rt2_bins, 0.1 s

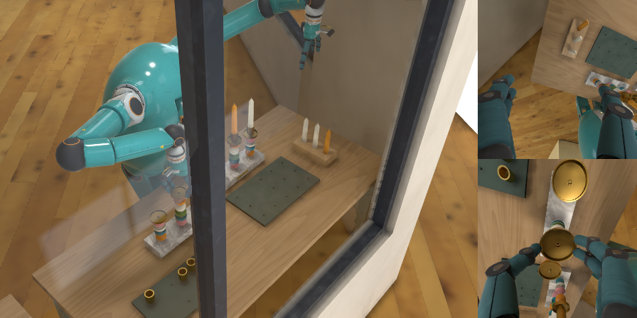R 259 -314 197, 0 0 -100, -100 3 0, 49, tips 0 -33 145, 12 33 147, -12 32 147. L 445 367 394, 0 0 -100, 0 -100 0, 126, tips 0 75 145, 12 -74 147, -12 -74 147. Base. Camera 963 -1331 1432, -32 67 -67, 90 44 1

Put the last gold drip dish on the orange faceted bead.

0 128 128 127 128 128 128 186 128 128 128 128 128 128 128 128 128 128 128 128 128 128 128 0 128 128 128 128 128 128 128 128 128 128 128 128
